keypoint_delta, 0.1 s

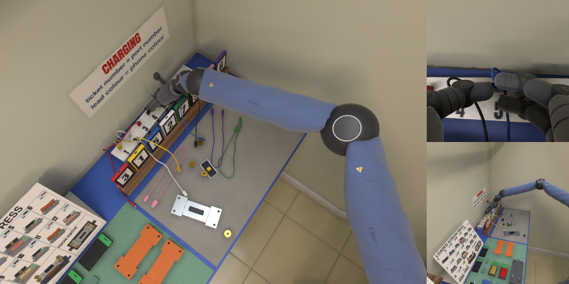R -220 996 563, -54 81 22, 55 15 82, 2, tips 0 -17 160, 15 5 160, -15 11 159. Base. Camera 1880, 1 94 35, 100 -1 0

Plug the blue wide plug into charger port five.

R500504501508506499503504492t500507496i500496499m500499500 B500500500
